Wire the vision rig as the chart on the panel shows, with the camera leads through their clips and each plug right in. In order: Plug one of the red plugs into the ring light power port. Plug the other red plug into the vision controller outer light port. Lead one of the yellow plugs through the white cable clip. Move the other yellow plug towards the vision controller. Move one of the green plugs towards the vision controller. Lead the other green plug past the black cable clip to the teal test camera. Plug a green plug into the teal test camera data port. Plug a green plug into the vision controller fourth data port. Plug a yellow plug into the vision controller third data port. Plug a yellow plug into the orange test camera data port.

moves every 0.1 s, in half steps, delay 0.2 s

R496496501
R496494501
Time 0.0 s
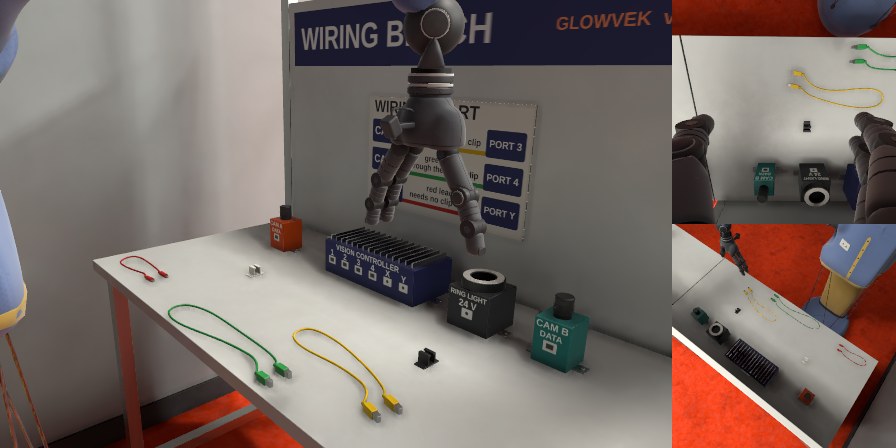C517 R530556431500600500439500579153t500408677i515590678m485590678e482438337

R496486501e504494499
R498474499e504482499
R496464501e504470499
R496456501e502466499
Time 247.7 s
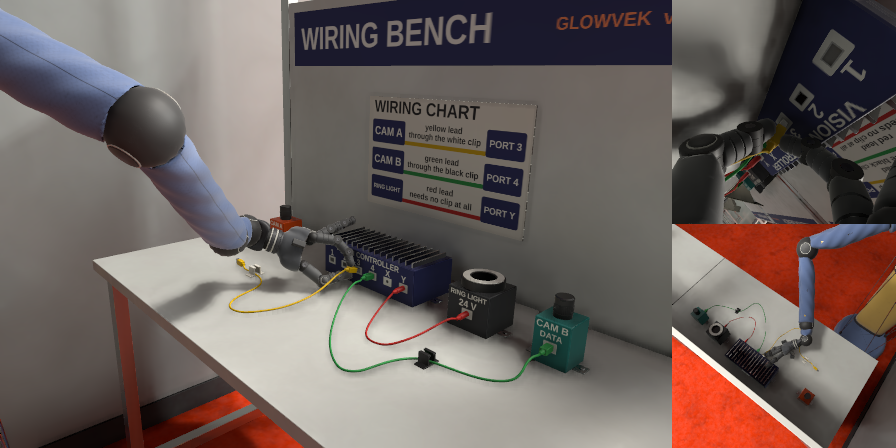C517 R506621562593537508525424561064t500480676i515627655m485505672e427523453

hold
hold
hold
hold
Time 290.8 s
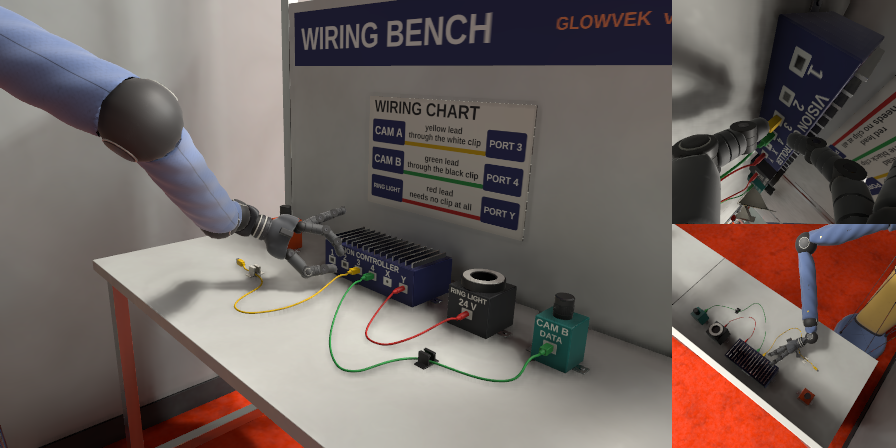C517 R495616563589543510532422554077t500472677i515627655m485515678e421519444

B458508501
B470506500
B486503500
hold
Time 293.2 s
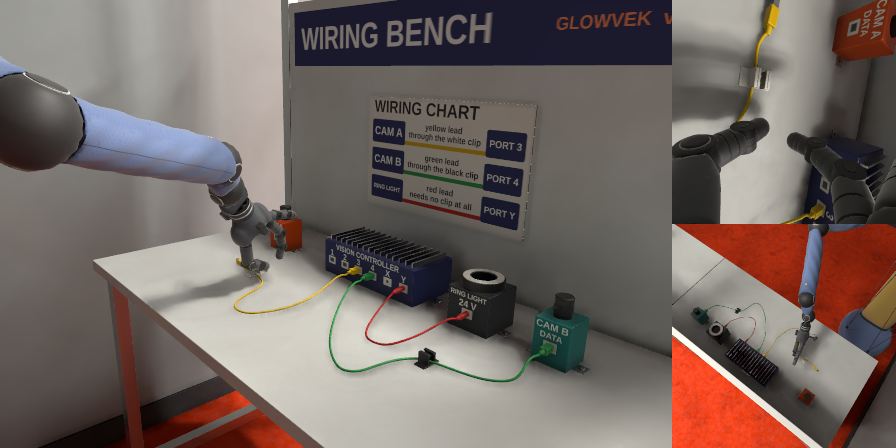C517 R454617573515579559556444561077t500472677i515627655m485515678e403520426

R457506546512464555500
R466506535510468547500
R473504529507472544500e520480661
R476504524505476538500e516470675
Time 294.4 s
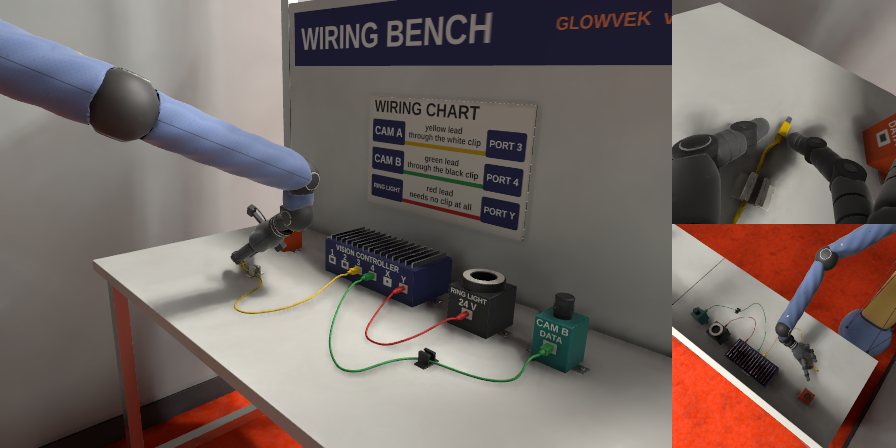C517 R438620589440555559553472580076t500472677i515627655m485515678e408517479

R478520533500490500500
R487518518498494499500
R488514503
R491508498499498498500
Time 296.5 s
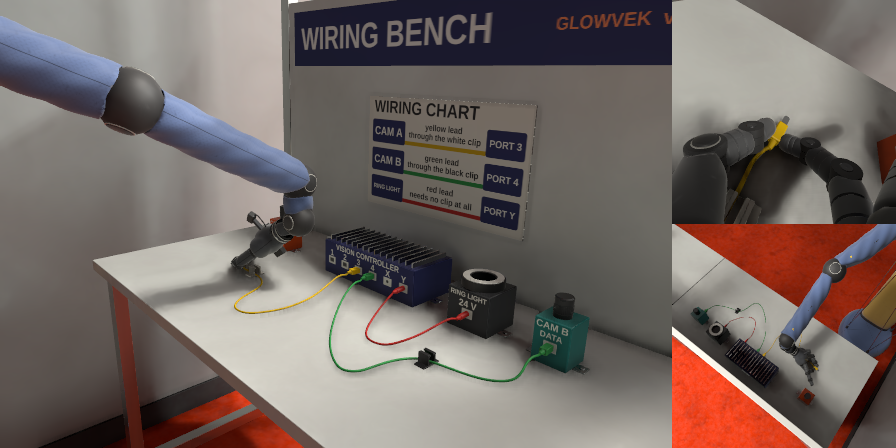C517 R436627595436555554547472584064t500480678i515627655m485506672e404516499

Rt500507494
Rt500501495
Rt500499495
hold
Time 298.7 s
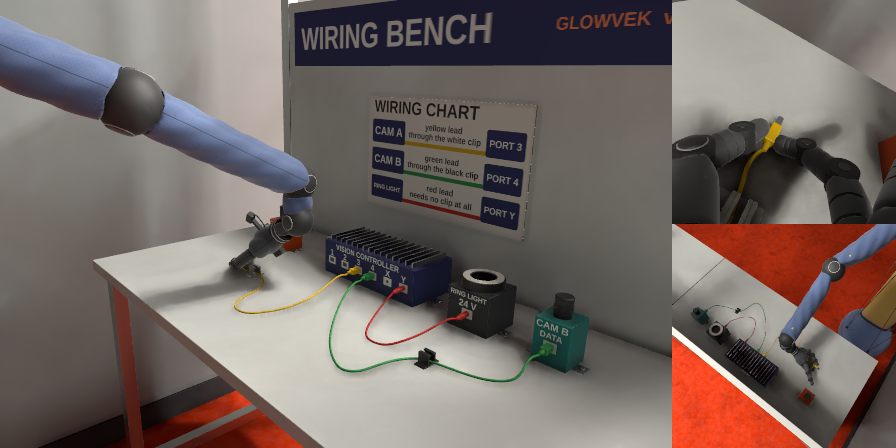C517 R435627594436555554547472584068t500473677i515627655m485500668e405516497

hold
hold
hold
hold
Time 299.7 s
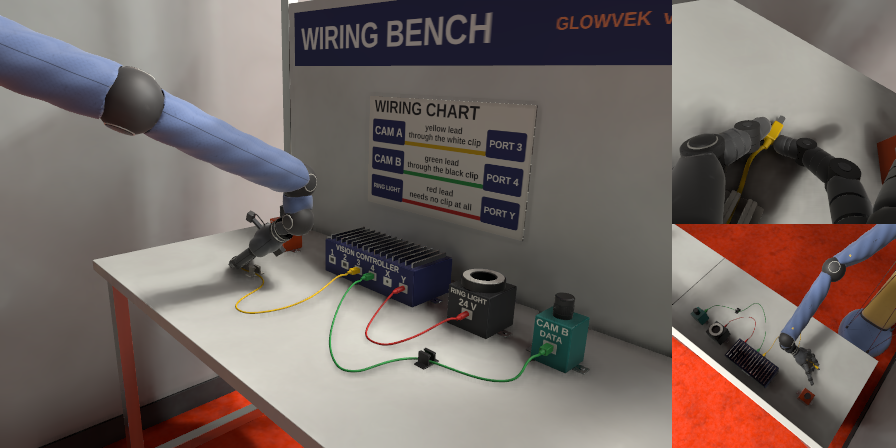C517 R435626594436555554547472584068t500473680i515627655m485499668e405516496

R489476497501512489500
R490476501501516483500
R493480504503518480500e490542393
R495480506503520480500
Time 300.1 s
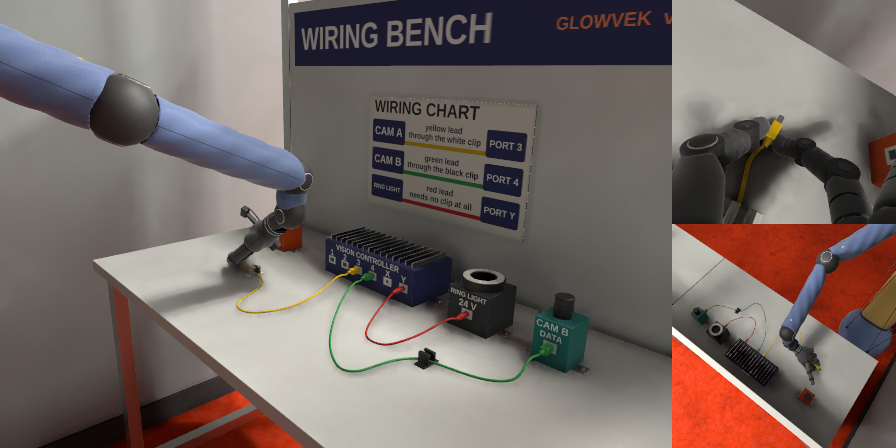C517 R434623595445560558551468580068t500472680i515627655m485498667e407521474

R492486509503524474500
R489488512503530468500
R489486512504534463500
R487486514505538461500e482512409
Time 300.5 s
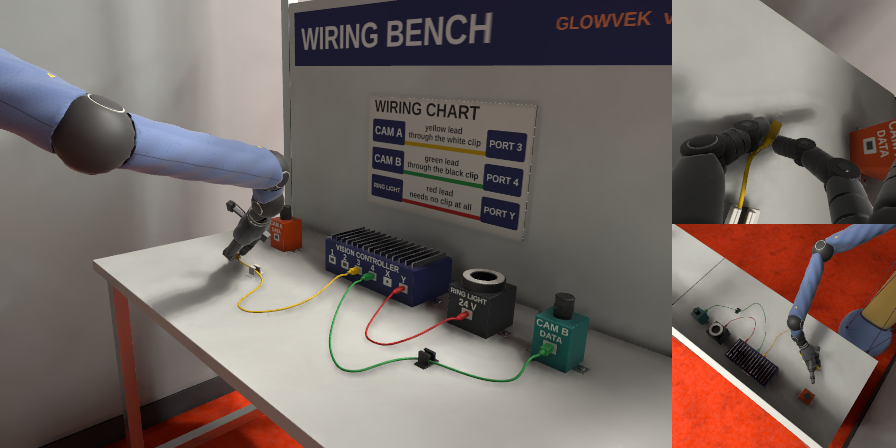C517 R433620597468568566556457571068t500472680i515627655m485498667e403528451

R484488517506544455500e495488426
R483488520504548451500e504478455
R481488520504548449500e505486488
R481488522502546449500e496514516
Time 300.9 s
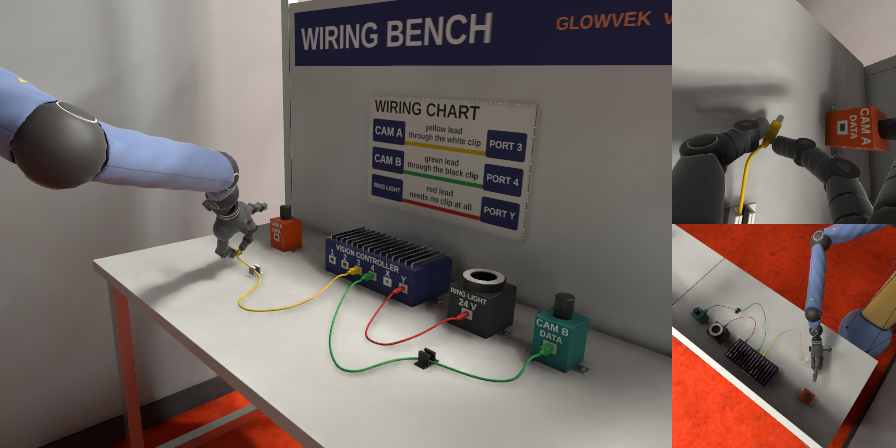C517 R433618601518569570557435550068t500472680i515627655m485498667e402527436

R483492522501542452500e483542536
R490496522498536457500e475558551
R497498524496532459500e476556567
R500502527493530460500e485542592
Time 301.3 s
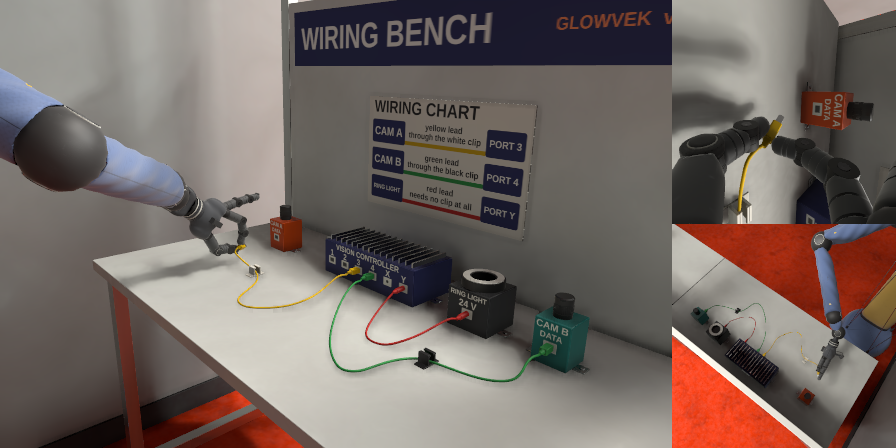C517 R432616605553559561547420537068t500472680i515627655m485497667e400533442

R506504534486528458500e495520626
R511506545479526458500e500500658
R516506549478524459500e498484680
R519506551476524459500e488478687
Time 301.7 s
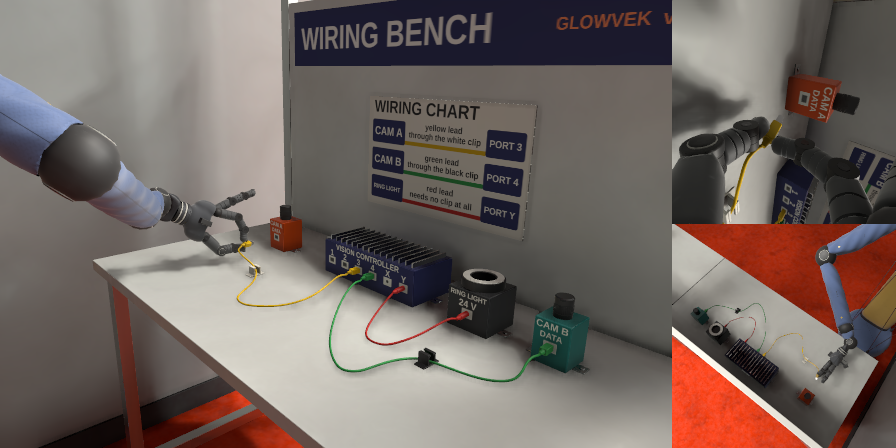C517 R434617611577546544530413538068t500472680i515627655m485497667e398537466

R523502550475524464500e474480681
R522500548477522471500
R522498541481518478500
R514500527490510488500
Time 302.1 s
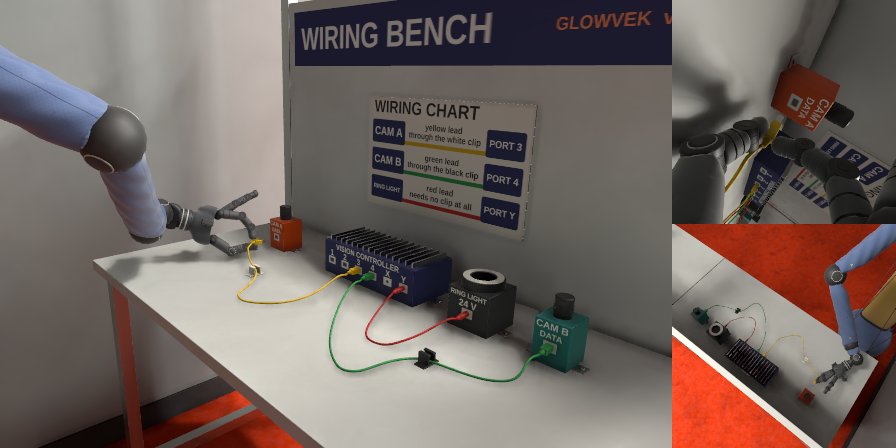C517 R440619621592530524515414549069t500471680i515627655m485497666e395533501

R508498514496504495500
R503498503
R499496502
hold
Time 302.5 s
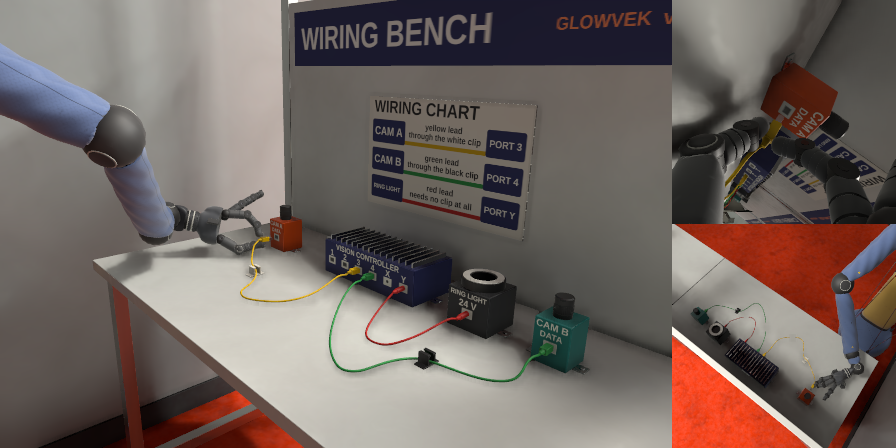C517 R443620625595526519512416553069t500471680i515627655m485497666e391534509

hold
hold
hold
R498496501
R501496502
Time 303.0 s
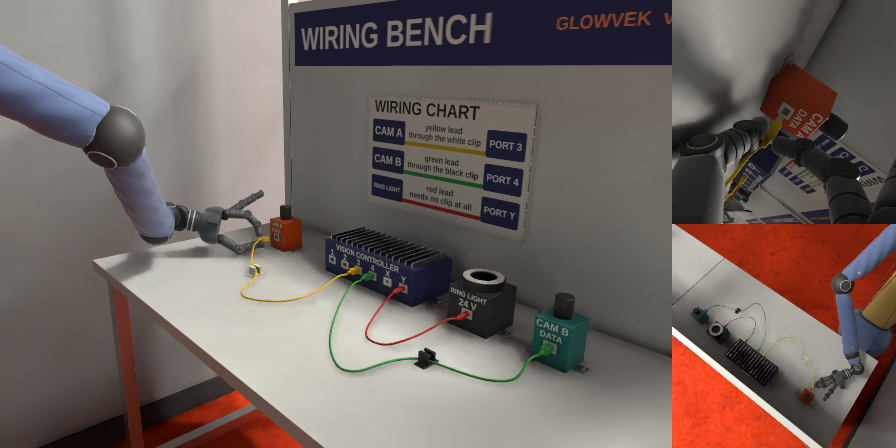C517 R443620625595526519513416553069t500471680i515627655m485497666e391534509

R501496502
hold
hold
hold
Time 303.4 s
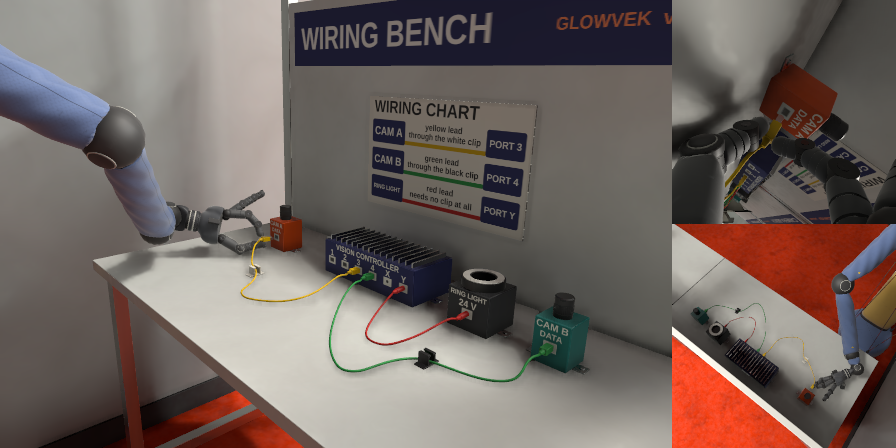C517 R444620625595526519513416553069t500471680i515627655m485497666e391534509

R499496502
R501496504
R504496507501502498500
R505496509
R505498511501500498500
R505496509
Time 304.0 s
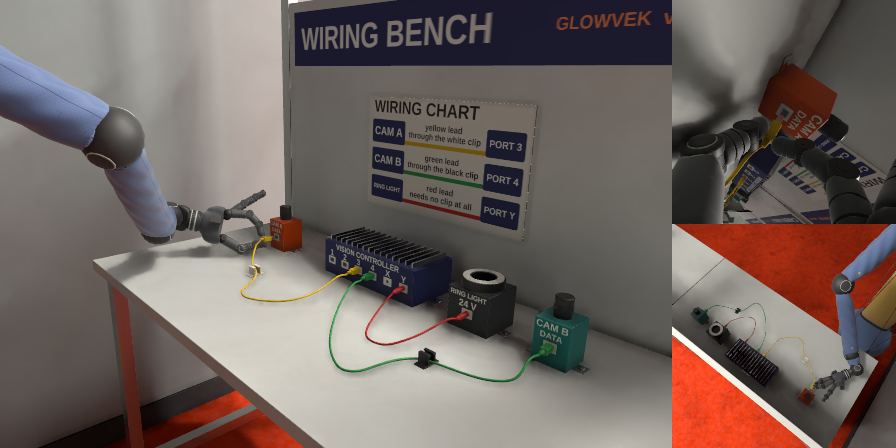C517 R445620626595525518512415552069t500471680i515627655m485497666e389535510

R504496505502500499500
R503496503
R502496501
R501496504
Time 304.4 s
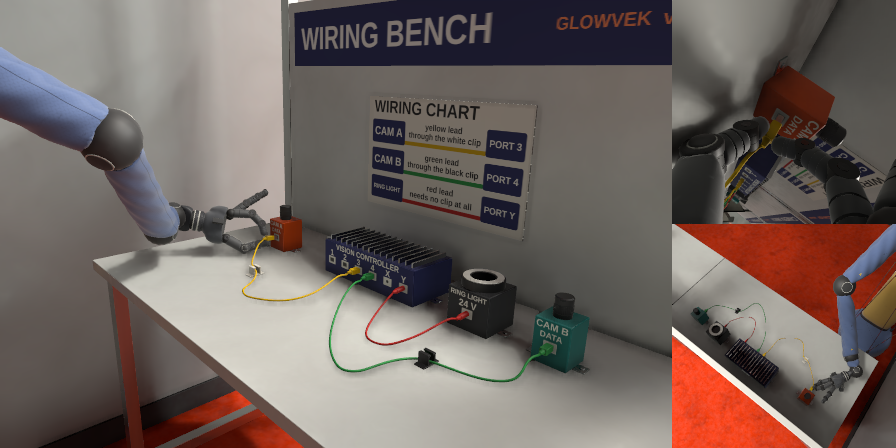C517 R447620628595524518512415551069t500471680i515627655m485497666e389536511

R501496504
hold
R502496501
hold
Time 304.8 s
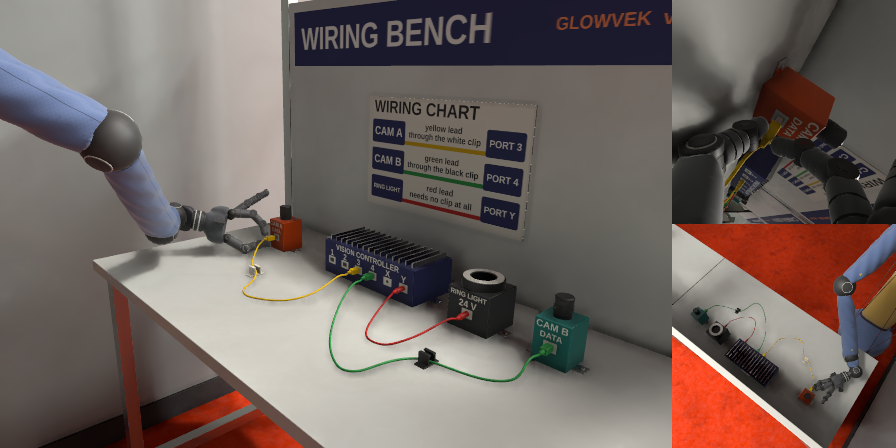C517 R447620628595524518512415551069t500470680i515627655m485496666e388536511

hold
R501496504494500495500
R502498506492500494500
R502496506502502501500
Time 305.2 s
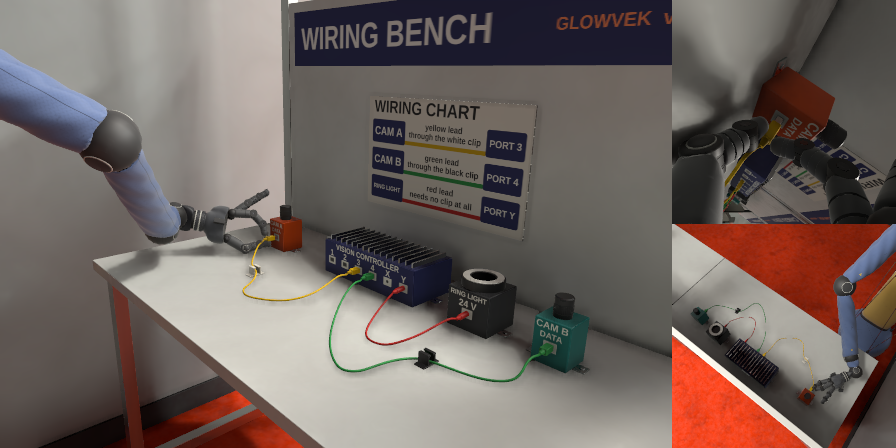C517 R447620628595524518512415552069t500470680i515627655m485496666e388536512

R503494503513504509500
R506494498505498503500
R505498496491490492500
R504496501494492493500
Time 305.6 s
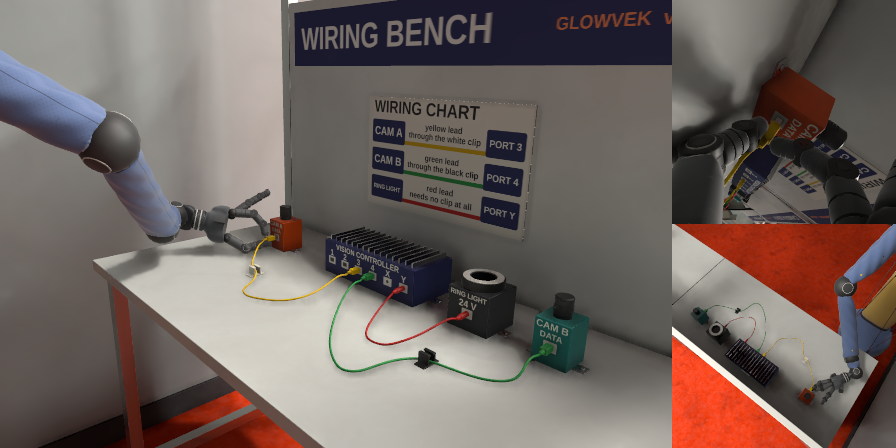C517 R447620629595526517515414549069t500470681i515627655m485496665e388537511

R503496503502500499500
R502494501504504501500
R501494502
hold
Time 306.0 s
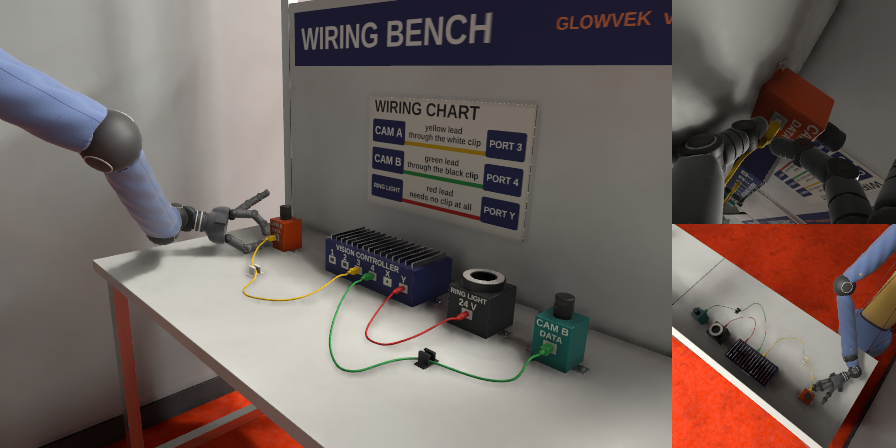C517 R448620629595524519511415552069t500470680i515627655m485496665e388537511

hold
R502496501
R503496503
R503496503
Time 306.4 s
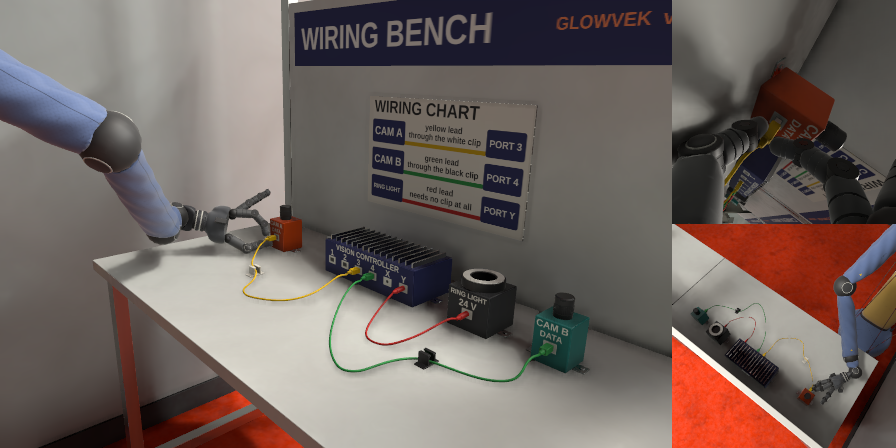C517 R448620629595524518512415552069t500470680i515627655m485496665e388537511

hold
hold
R501496502497498505500
R500496500494498508500
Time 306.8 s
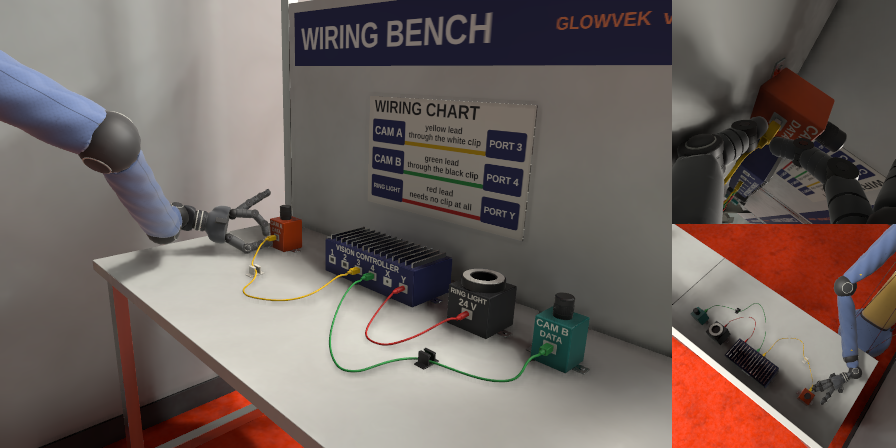C517 R448620629595524518512415552069t500470681i515627655m485495665e388537511

R500494500
R498496501498500501500
hold
hold
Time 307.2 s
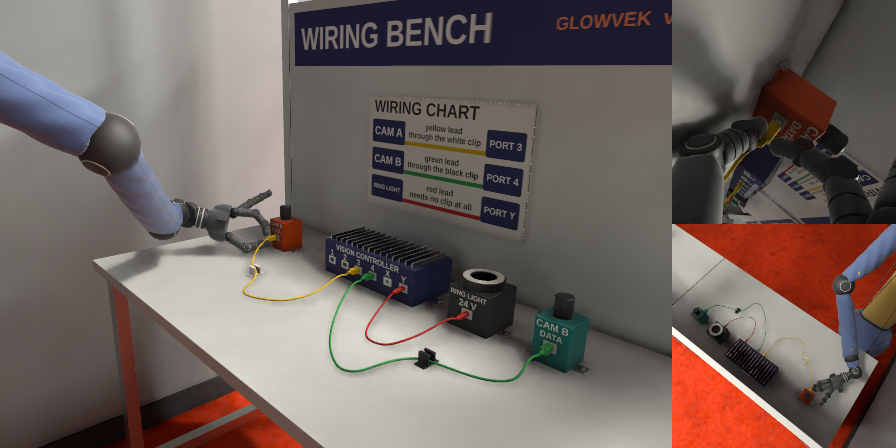C517 R448620629594528518515417554069t500470681i515627655m485495665e388537509

hold
hold
R498494501
hold
hold
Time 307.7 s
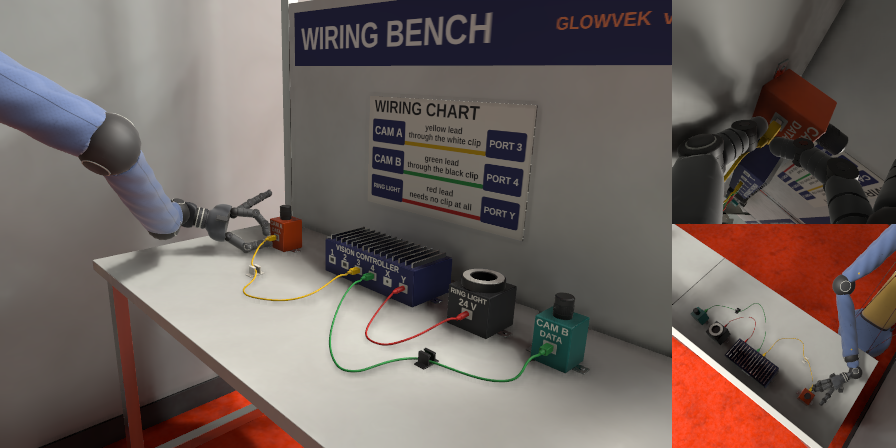C517 R448620629594528518515417554069t500470681i515627655m485495665e388537509

hold
Rt500489499m500518509
Rt500484498
Rt500484498m500518509
R496498499t500497499m500514507
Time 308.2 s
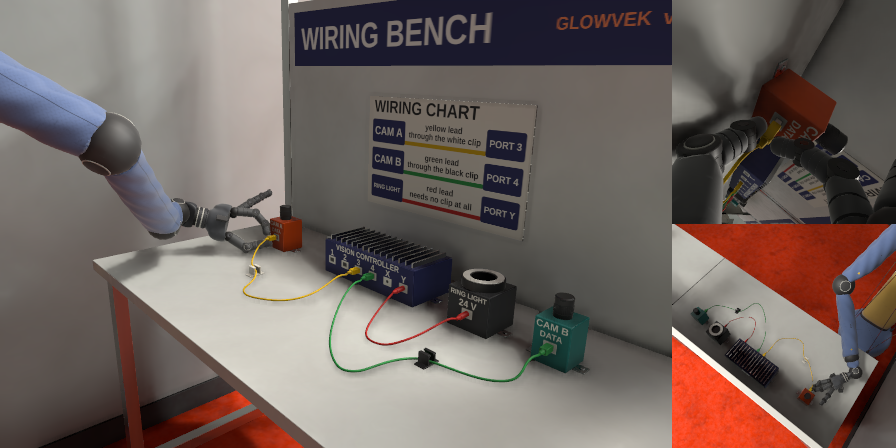C517 R448620629594528518515417554082t500462680i515627655m485506671e389537509

Rt500511499m500507505
Rt500523498m500503503
Rt500522497m500499500
Rt500509499m500498500
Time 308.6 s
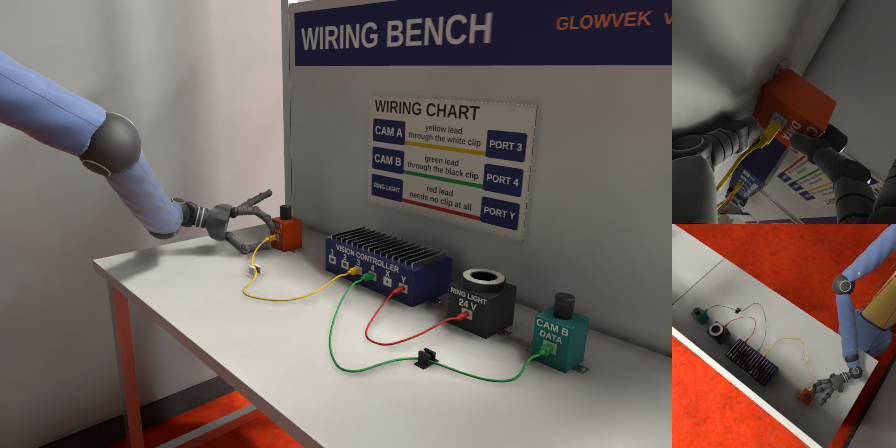C517 R448620629594528518515417554083t500467678i515627655m485518678e389537509

Rt500505498
Rt500497498
Rt500493498
Rt500489499
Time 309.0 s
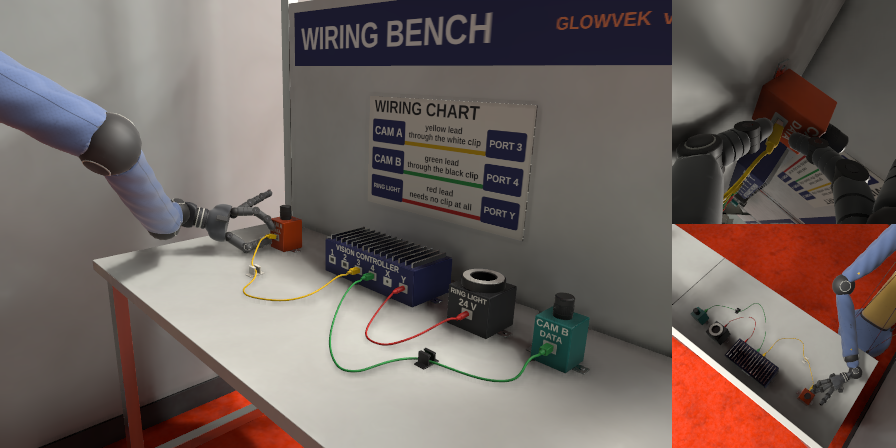C517 R448620629594528518515417554074t500475676i515627655m485516678e389537509

Rt500493502
Rt500499502
R498498499501500502500t500505503
R498498499499502504500t500505501
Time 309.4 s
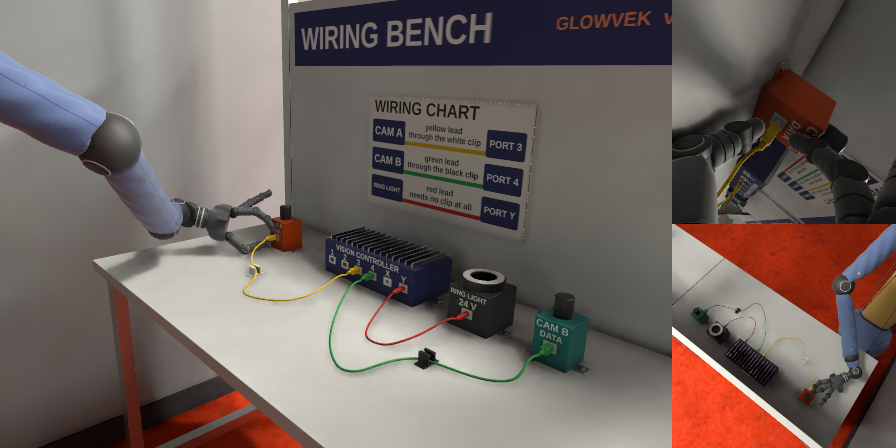C517 R448620629594528518515417554083t500466677i515627655m485516678e389537509

R499500496498504507500t500503499
R498502494497506511500t500502498
R498502492498508513500t500503497
R497502490498508513500t500501499
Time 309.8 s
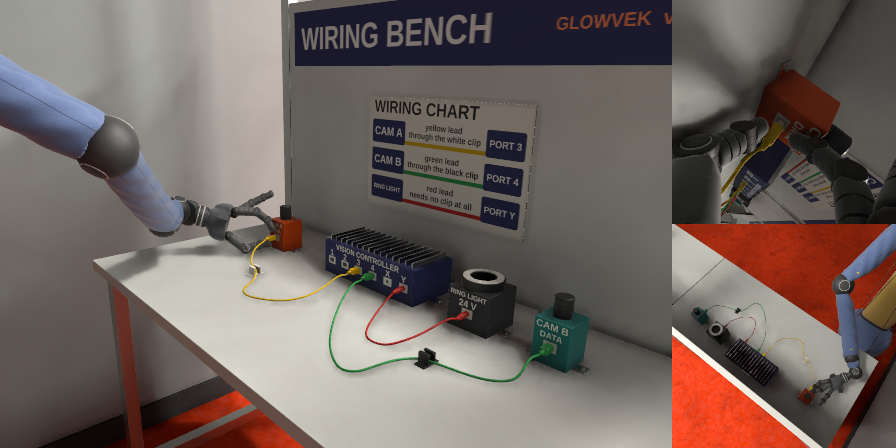C517 R448621629593534515521419555078t500471677i515627655m485516678e388540506

R497500490499506511500
R493498490500504508500t500499501
R490494493
R488494495502500501500
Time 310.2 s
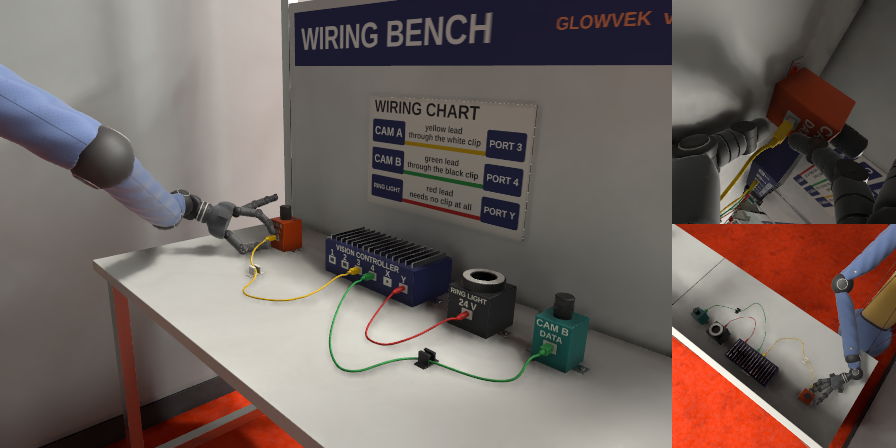C517 R448622626590542510530422554077t500472676i515627655m485516678e387543502

R490494495
R493494496
R495496497
hold
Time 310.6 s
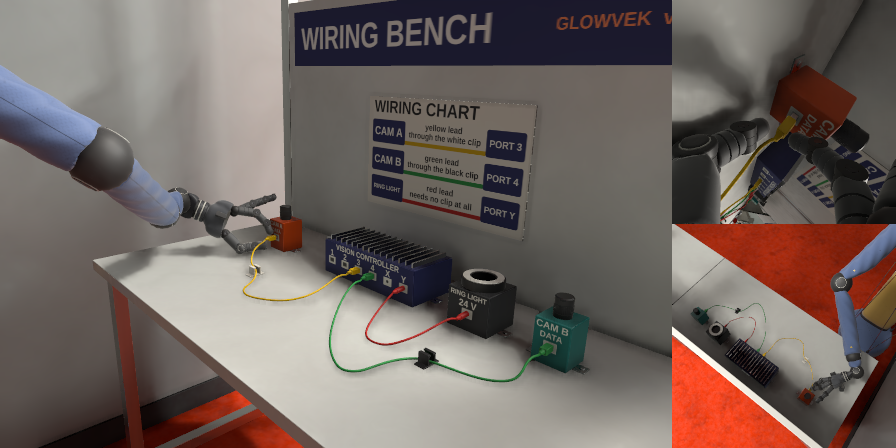C517 R446621625590542511531421553078t500472677i515627655m485516678e387543501

hold
Rt500504500m500496500
Rt500512500m500481492
hold
Rm500483491
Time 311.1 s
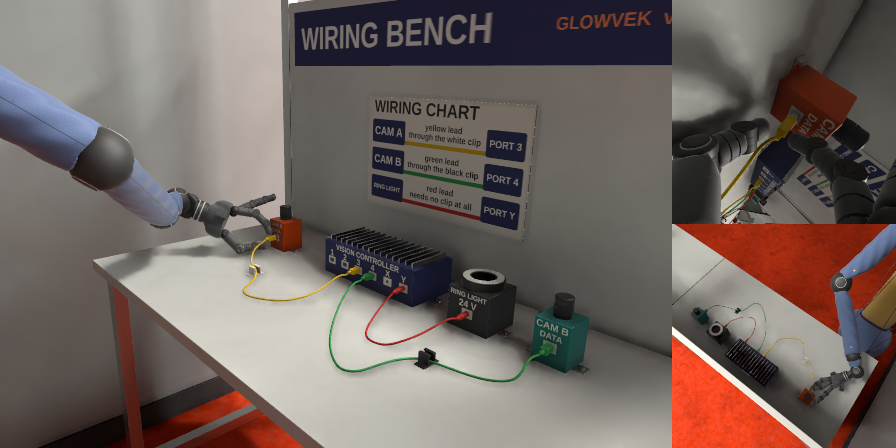C517 R446621625590542511531421553071t500476677i515627655m485511677e387543501

Rt500507499m500482490
Rt500511498m500482490
Rt500516495m500483489
Rt500522492m500483489
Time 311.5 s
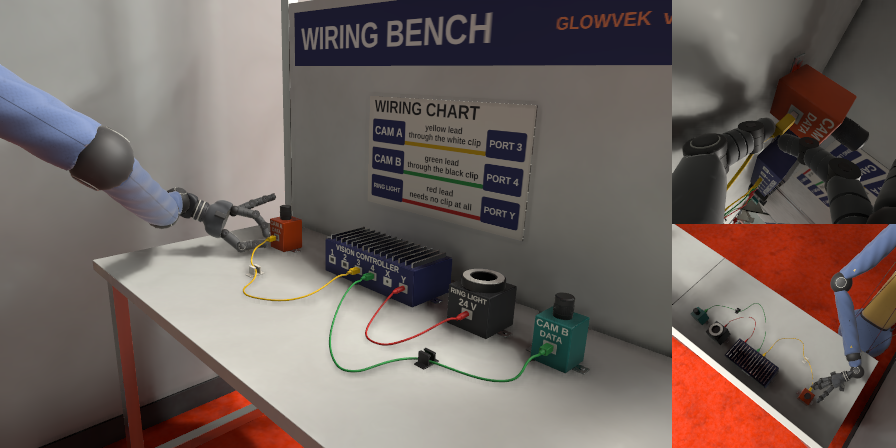C517 R446621625590542511531421553065t500478679i515627655m485503673e387543501

Rt500525489
Rt500527487
Rt500526486
hold
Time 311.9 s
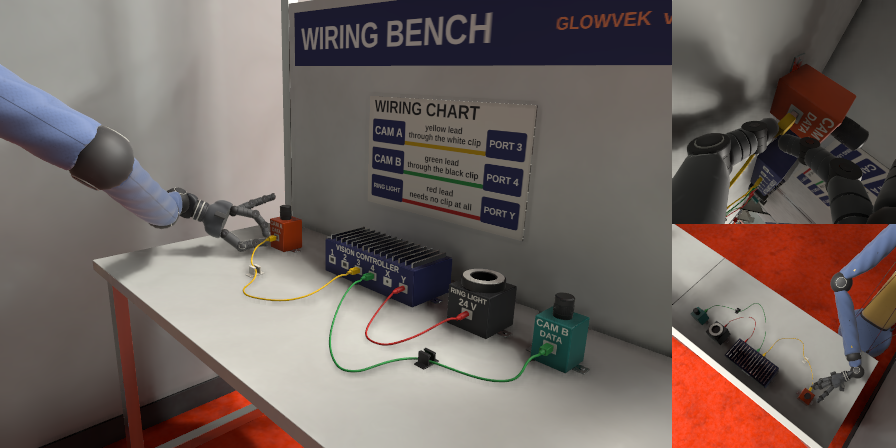C517 R446621625590542510531421553059t500485677i515627655m485505673e387543501

Rt500492503
Rt500481503m500508505
Rt500481503m500508506
hold
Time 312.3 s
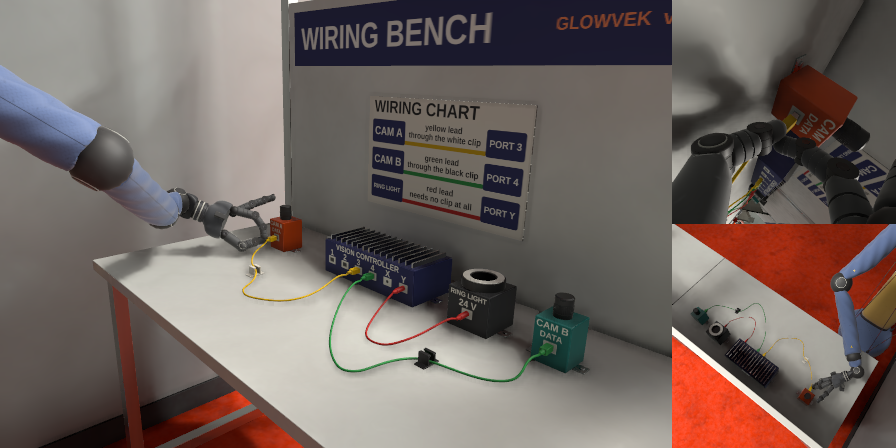C517 R446621625590542511531421553060t500481676i515627655m485500671e387543501

Rt500494500m500510506
Rt500499500m500513507
Rt500499500m500517507
Rm500520507
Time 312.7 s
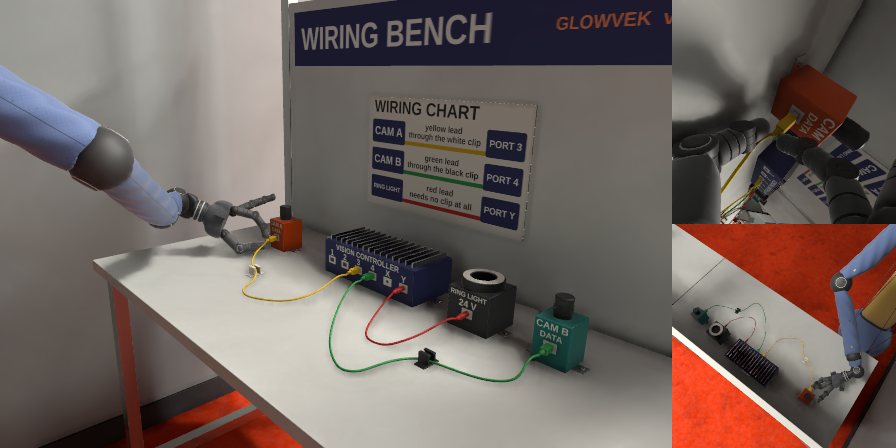C517 R446621625590542510531421553070t500472676i515627655m485503673e387543501

hold
Rm500514505
Rm500497500
Rm500491498
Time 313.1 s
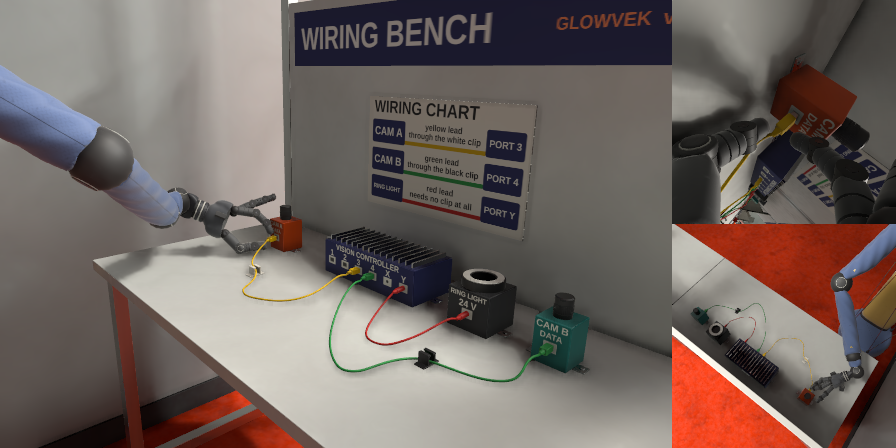C517 R446621625590542510531421553080t500472677i515627655m485521680e387543501

Rm500490497
hold
Rm500497499
R501498498
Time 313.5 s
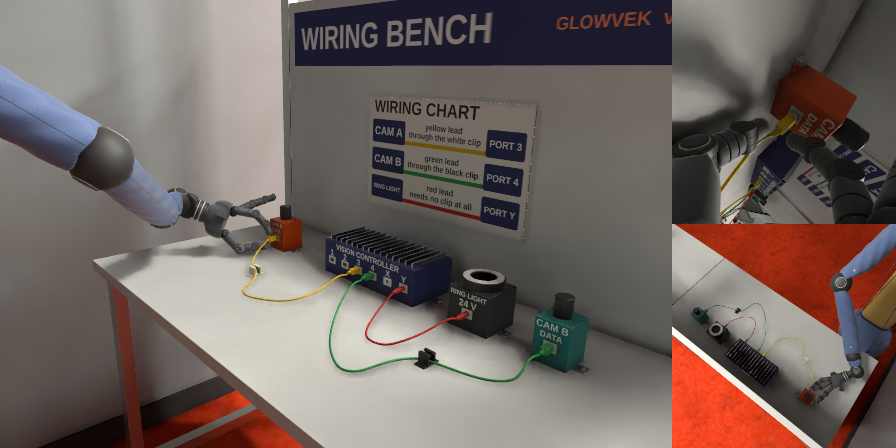C517 R446621625590542511531421553076t500472676i515627655m485512678e387543501

R503498495502500501500m500499500
R501496496
R499496498500498500500
hold
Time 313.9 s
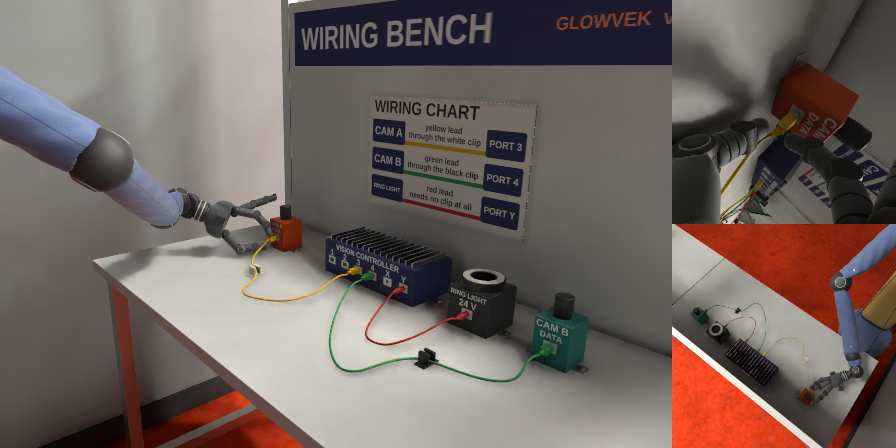C517 R447621624590543511532421552075t500472676i515627655m485511678e387544500

hold
Rt500502500m500497499
Rt500512500m500485492
hold
Rm500487492
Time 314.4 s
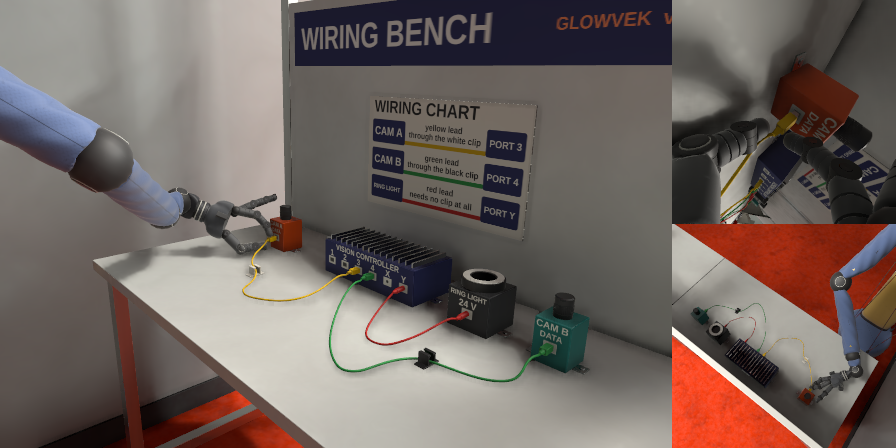C517 R447621624590543512531421553070t500474677i515627655m485507676e388544499

Rt500510499m500482490
Rt500516497m500482490
Rt500522494m500483490
Rt500525491m500483490
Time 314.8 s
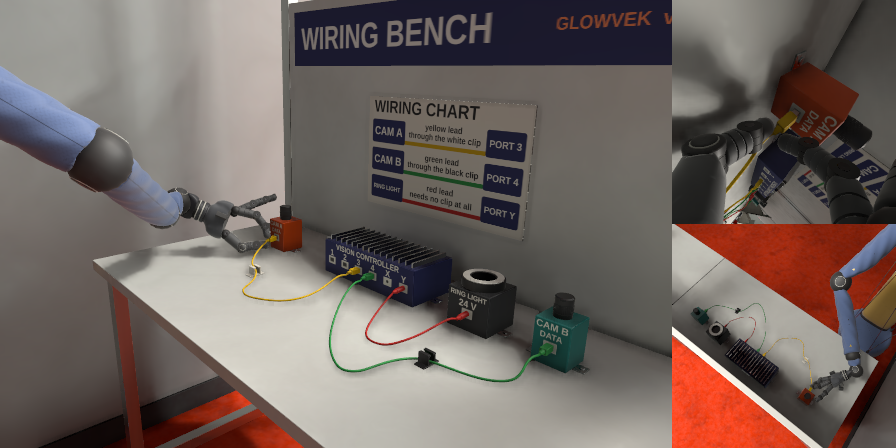C517 R447621624590543511531421553065t500477679i515627655m485503673e388544499

Rt500528487
Rt500527487m500481489
R501498504500500500500
hold
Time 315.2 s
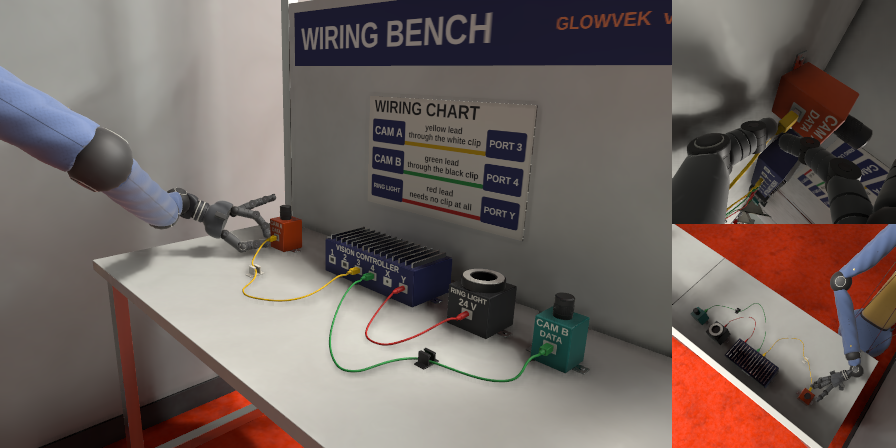C517 R446621624590543511531421553062t500482678i515627655m485506674e388543499

hold
R504498505
R504498507
R507498508
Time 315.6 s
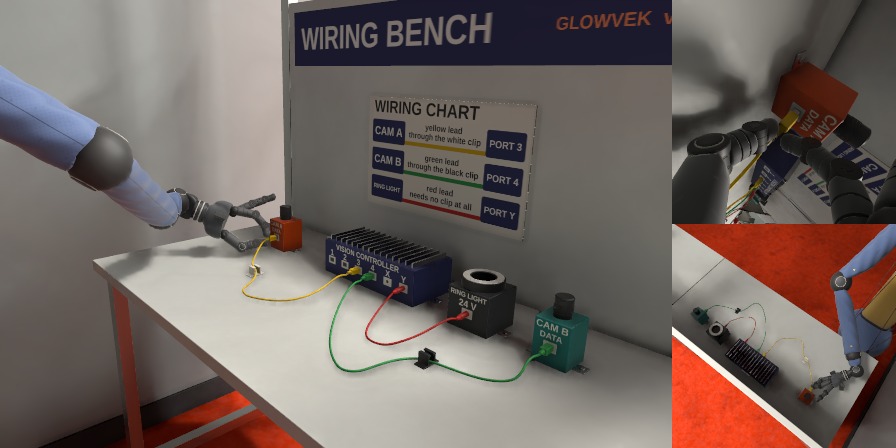C517 R446621624590542511531421553062t500483677i515627655m485507674e388543500

R507498510500500500500
R510498514
R511498516t500502498
R513500517t500503498
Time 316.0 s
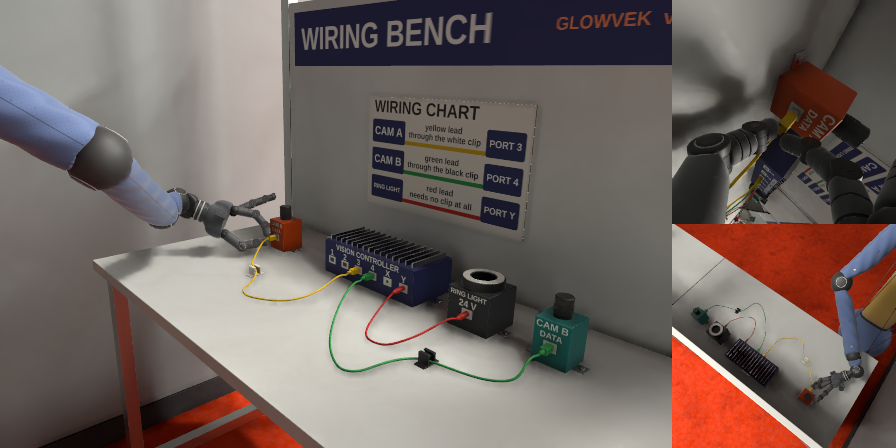C517 R447621624590541510531421553061t500483677i515627655m485506673e387543501

R513500517t500505497
R510498514t500515495
R512498511t500524492
R512498513t500525491
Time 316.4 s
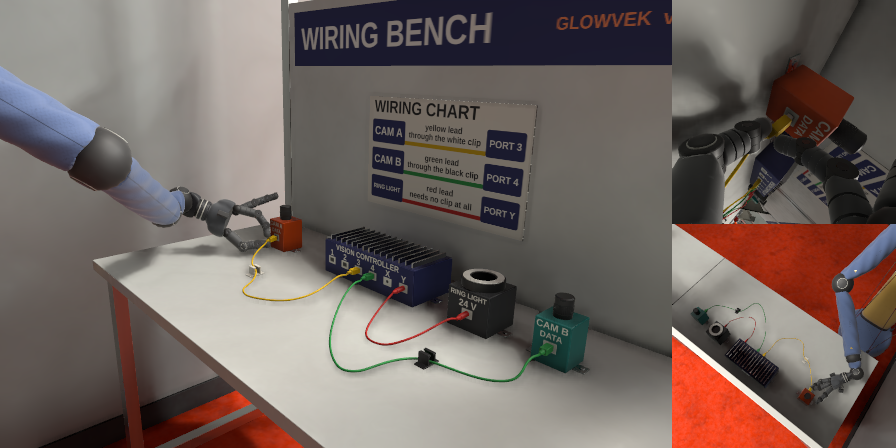C517 R448621627590542510531421553067t500474678i515627655m485499670e386544503

R515498514
hold
Rt500518496
Rt500521495
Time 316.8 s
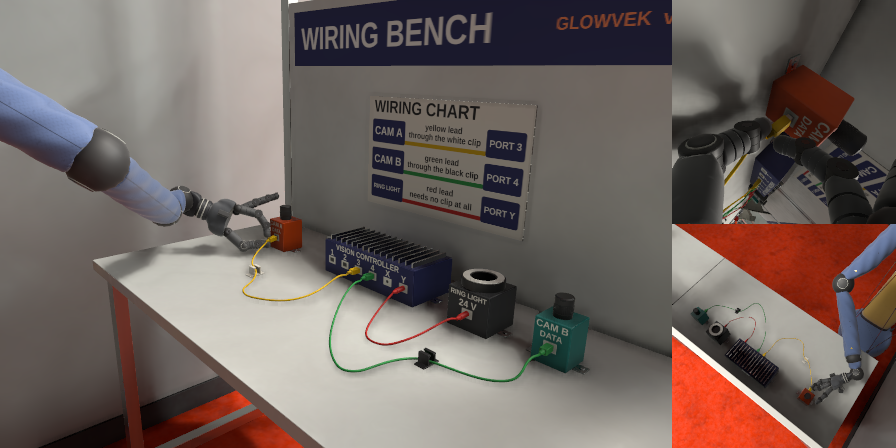C517 R448621627590543509532421553067t500474678i515627655m485499670e385545503

R514498513501496498500t500522494
Rt500525492
Rt500527490
Rt500529488
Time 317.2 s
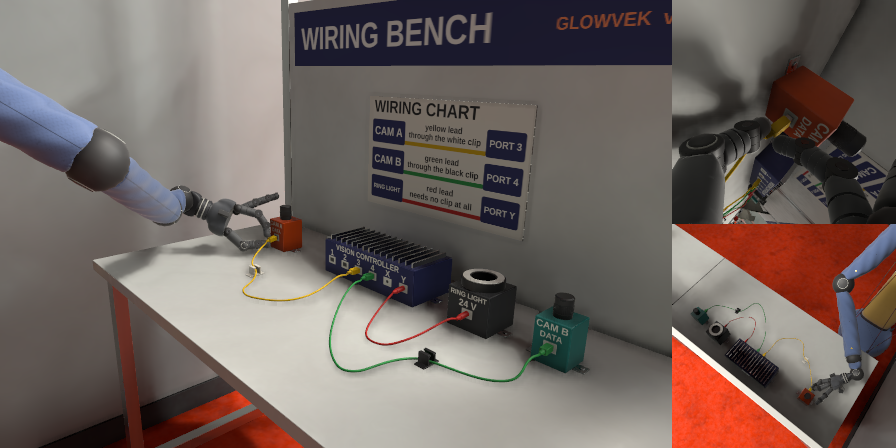C517 R448621627590543509532422554067t500474679i515627655m485498670e385545503

R514494513
R514492513
R513492515
hold
R511498516
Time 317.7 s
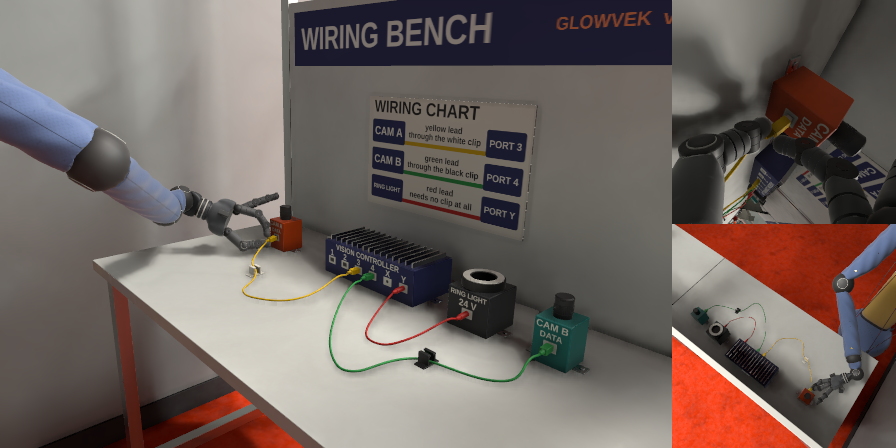C517 R448621627590543509532422554066t500474679i515627655m485499670e386544503

R510506512
R512506505t500511498
R515504502t500517496
R514502504t500520495
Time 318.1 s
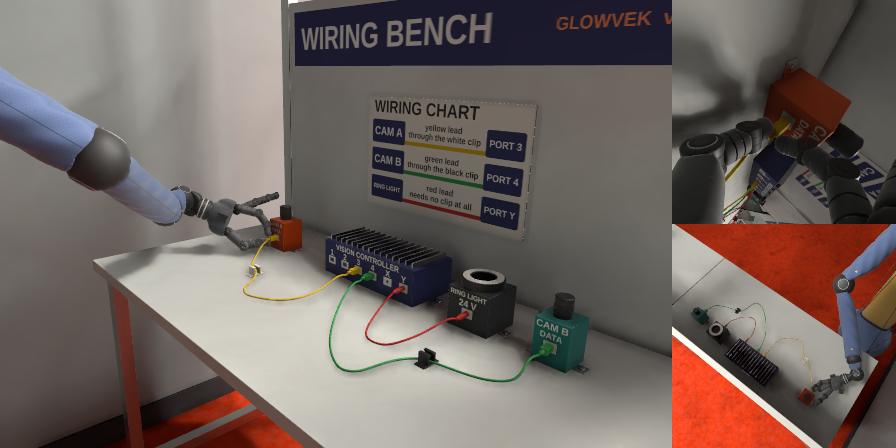C517 R448621628590542510531421553066t500476678i515627655m485501670e385544504

R512498505t500523494
Rt500525492
R512496507t500528488
hold
